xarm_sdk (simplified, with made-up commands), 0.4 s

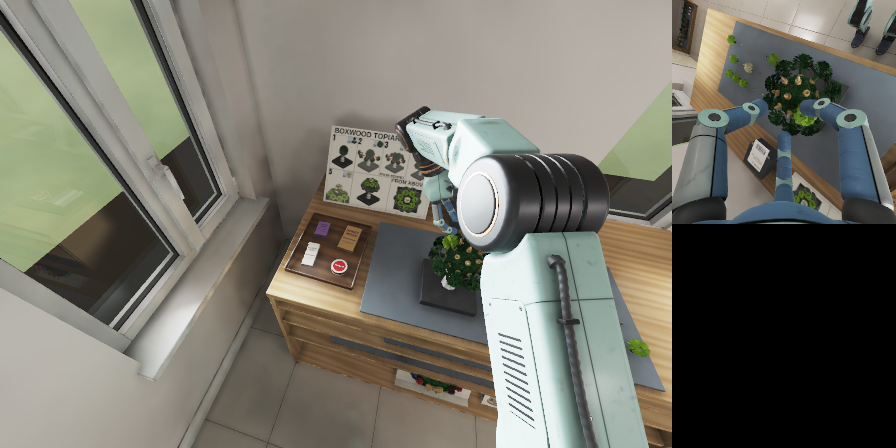R 561 52 1076, -20 -60 -78, 8 78 -62, 43, tips 0 -29 147, 25 15 146, -26 15 147. Base. Head 15 48. Camera 44 231 1570, 65 17 -74, 26 -97 0
arm.set_servo_cartesian([560.6, 51.9, 1075.7, -141.4, -6.1, 169.0])
arm.set_gripper_position(257)
arm.move_thumb(0.0, -29.5, 146.7)
arm.move_index(25.1, 14.7, 146.5)
arm.move_middle(-25.8, 15.3, 147.0)
base.move(0.0, 0.0, 0.0)
head.move(14.9, 48.1)

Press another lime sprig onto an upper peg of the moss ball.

arm.set_servo_cartesian([540.1, -31.2, 1083.1, -156.3, -12.1, 176.4])
arm.set_gripper_position(261)
arm.move_thumb(0.0, -30.0, 146.7)
arm.move_index(26.1, 14.7, 146.5)
arm.move_middle(-26.7, 15.2, 146.9)
base.move(0.0, -0.2, 0.0)
